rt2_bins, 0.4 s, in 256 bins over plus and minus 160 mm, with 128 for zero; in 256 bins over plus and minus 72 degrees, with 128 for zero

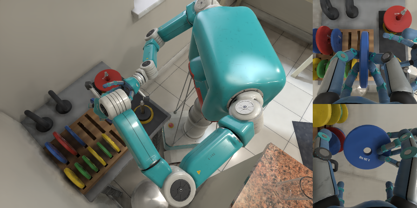R 499 99 976, 74 67 0, 30 -34 89, 126, tips 0 -78 120, 78 0 120, 0 78 120, -78 0 120. L 542 149 1020, 38 -42 -82, -13 -91 40, 17, tips 0 13 122, 16 0 123, 0 -18 122, -14 0 122. Base. Camera 382 499 1670, -7 -47 -88, -99 11 2

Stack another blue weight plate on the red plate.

0 144 144 131 129 127 127 0 128 128 128 128 128 128 128 128 128 128 128 128 128 128 128 128 128 128 250 128 128 128 128 128 128 128 128 128 128 128 128 128 128 128
